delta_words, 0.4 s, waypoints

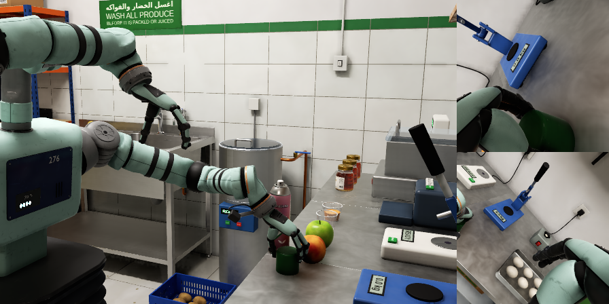R -126 145 867, 0 100 0, 92 0 -39, 81, tips 13 -10 103, 18 89 104, 3 89 105. L 141 446 1003, 11 98 14, -89 4 45, 49, tips 13 -10 104, 18 -72 106, 3 -72 105. Camera 486, 0 19 98, 100 0 0

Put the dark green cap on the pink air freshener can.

R right 0 tipaway 0 L up 4 close 15t502467492i500520497m500517497
